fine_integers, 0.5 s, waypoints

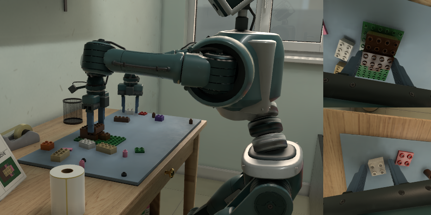R 555 -371 31, 0 0 -100, -95 -32 0, 48. L 509 22 63, 0 0 -100, -1 -100 0, 63. Base. Camera -134 1160 449, 32 -92 -23, -94 -34 4
55459,-37105,3110,-25458,18359,-43,4764,50909,2235,6250,31397,-119,-53,6260,0,0,0

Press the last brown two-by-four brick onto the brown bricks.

55459,-37105,3111,-25458,18358,-43,4763,51025,2113,6023,31461,-119,3,5263,-10,2,0
